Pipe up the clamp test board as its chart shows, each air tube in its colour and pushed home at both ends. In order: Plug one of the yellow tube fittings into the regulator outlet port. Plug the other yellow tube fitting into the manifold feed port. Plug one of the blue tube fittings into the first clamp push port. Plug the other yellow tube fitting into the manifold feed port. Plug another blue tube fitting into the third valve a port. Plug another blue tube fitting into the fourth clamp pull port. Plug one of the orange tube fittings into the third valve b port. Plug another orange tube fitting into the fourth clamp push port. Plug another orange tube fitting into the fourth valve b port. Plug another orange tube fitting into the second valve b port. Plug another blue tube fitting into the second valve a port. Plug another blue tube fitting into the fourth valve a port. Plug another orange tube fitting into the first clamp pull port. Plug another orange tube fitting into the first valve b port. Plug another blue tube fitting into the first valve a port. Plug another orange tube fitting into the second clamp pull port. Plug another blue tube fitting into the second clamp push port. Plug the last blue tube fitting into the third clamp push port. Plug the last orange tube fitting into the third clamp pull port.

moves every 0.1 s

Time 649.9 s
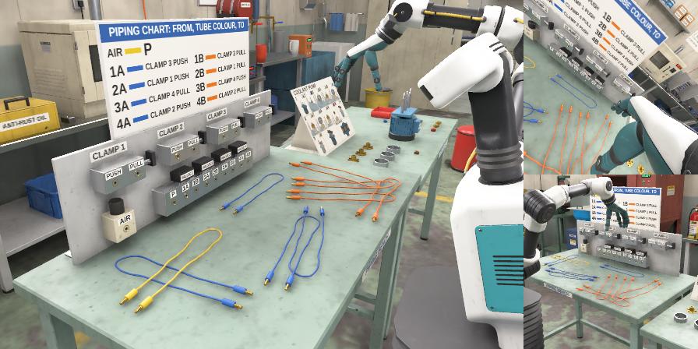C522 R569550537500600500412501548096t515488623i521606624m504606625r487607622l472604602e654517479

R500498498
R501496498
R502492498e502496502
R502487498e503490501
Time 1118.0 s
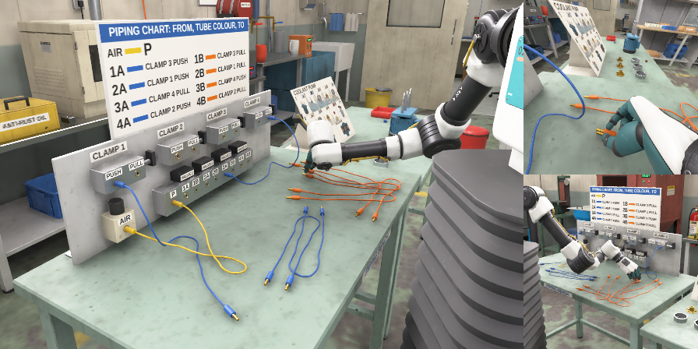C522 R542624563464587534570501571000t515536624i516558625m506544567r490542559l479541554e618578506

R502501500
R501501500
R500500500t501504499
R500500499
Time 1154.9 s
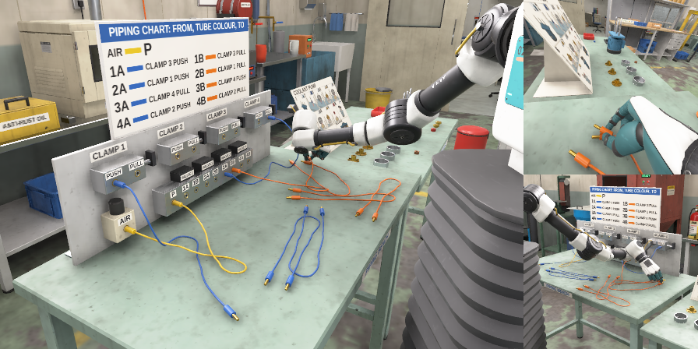C522 R546625594477589540587501549000t516537623i516556624m507545563r490543557l478542551e595569510

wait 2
Rt501504499i501496499
Rt500499500i500499500
Ri500501500
R500499499i500500499
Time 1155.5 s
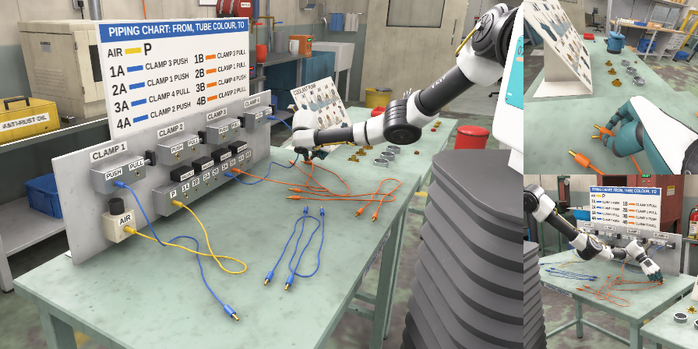C522 R546626594477589540587501549001t516535624i516557625m507545563r490543557l478542551e595569510

Rt500501500
R500499498i500499500
R501499498
Ri500501500m500498511r500498509l501497508
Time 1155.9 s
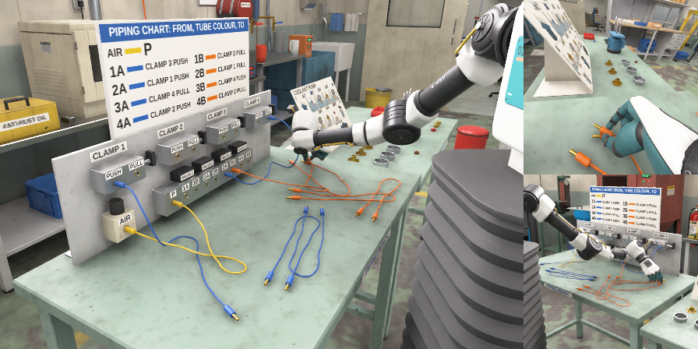C522 R545626594477588540587501549002t516535624i516558625m507545563r490543557l478542551e595569510

R501499499t500505499i500497499m500498508r500498507l501498506
R501499499t500503499i500498499m500500504r500499503l500499503
Rm500501498r500501498l500501498
Rt500501500i500499500
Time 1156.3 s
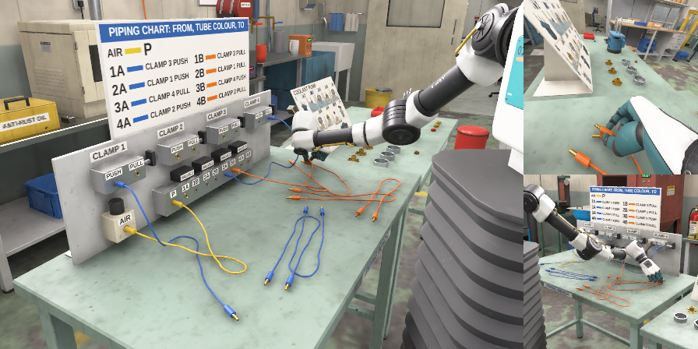C522 R545626594477589540587501549000t516536623i516558624m507544570r490541562l479540556e594570510

hold
hold
hold
Rt500503499i501498499r500500501l500499501
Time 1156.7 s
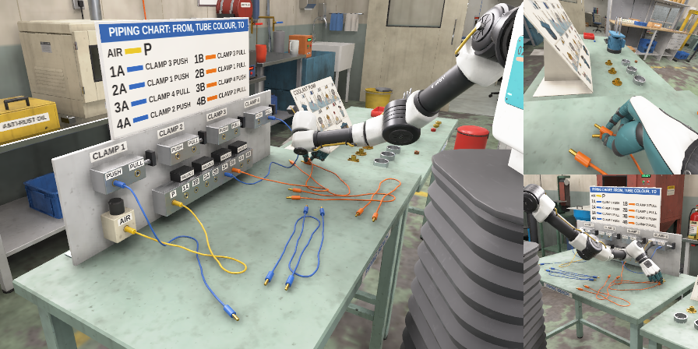C522 R545626594477589540587501549000t516536624i516558625m507544569r490541561l479540555e594570510

Rt500507498i501493498r499500500
Rt500510497i501491497m500500497r500500498l500501498
Rl501501498
Rt501509497m500500497r500501497l501501498
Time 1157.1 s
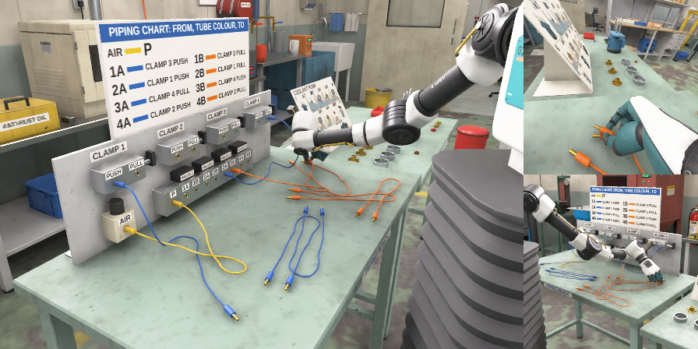C522 R545626594477589540587501549000t515537623i516557625m507544567r490541560l479540554e594570510

Rm500500497r500501497l500501498
Ri501491497
Rm500501498r500501498l500501498
hold
hold
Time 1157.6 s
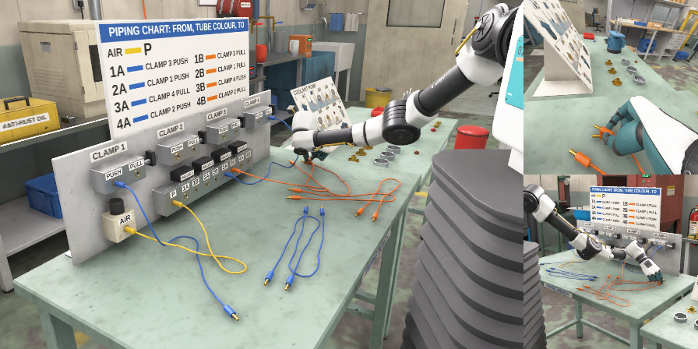C522 R545626594477589540587501549000t515537623i516557625m507545564r490543557l479542551e594570510

Rt501504499i501496499
Rt500501500i500500499m500499500l500500501
Rt500499500i500501500
R501499498
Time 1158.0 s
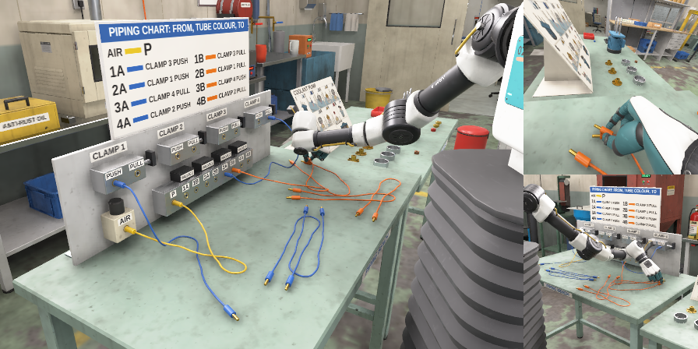C522 R545626594477589540587501549000t515536624i516558625m507544564r490543556l478542552e594570510

hold
R501499497
R501499498
hold
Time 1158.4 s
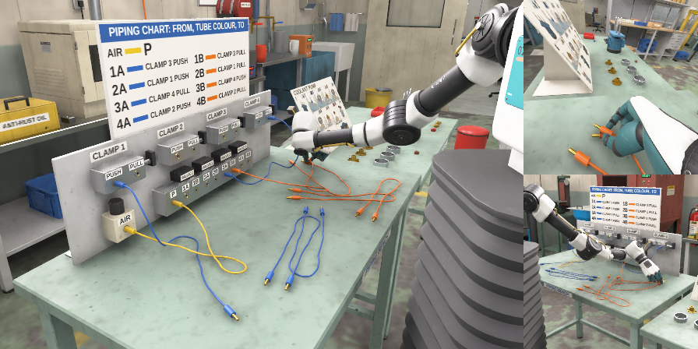C522 R545627594477588540587501549001t515536624i516559625m507544563r490543556l478542552e595570509

hold
hold
Rt500501500i500498500m499499510r500497509l501497507
Rt501506498i501494498m499499508r500498507l501497506
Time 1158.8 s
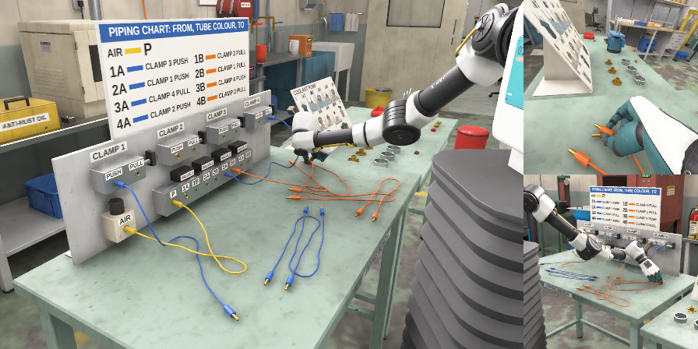C522 R545627594477589540587501549000t515536624i516559625m507543568r490541561l479540555e594570509

Rt501509497i502490497m500500503r500499502l500499502
Rt501509497m500500497l500500498
Ri501492497
Rm500500497r500500497l501501498
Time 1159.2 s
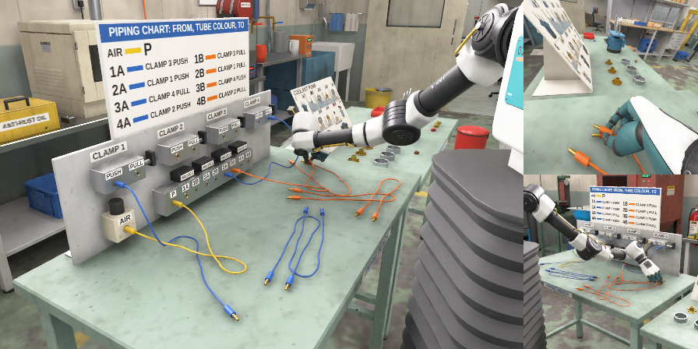C522 R545627594477589540587501549000t515537623i517557625m506543568r490541561l479539555e594570509

Rm500500497l501501498
Rm500500497r500501497l500501498
hold
Rm500501498l500501498
Rr499501498
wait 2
